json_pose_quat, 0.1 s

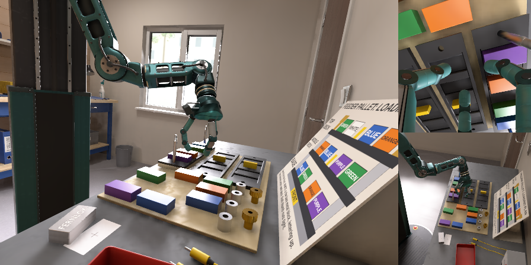R 380 296 77, 0 0 -100, -93 37 0, 53, tips 0 -32 152, 36 21 153, -28 16 152. Base. Camera 799 -158 235, -68 71 -17, 70 70 10
{"arm": {"position": [0.380, 0.296, 0.077], "rotation": [0.002, 0.562, -0.827, -0.001], "gripper": 0.053, "thumb": [0.000, -0.032, 0.152], "index": [0.036, 0.021, 0.153], "middle": [-0.028, 0.016, 0.152]}, "base": [0.000, 0.000, 0.000]}

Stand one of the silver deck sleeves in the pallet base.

{"arm": {"position": [0.425, 0.297, 0.077], "rotation": [0.000, 0.628, -0.778, 0.000], "gripper": 0.049, "thumb": [0.000, -0.030, 0.152], "index": [0.032, 0.019, 0.152], "middle": [-0.025, 0.014, 0.151]}}
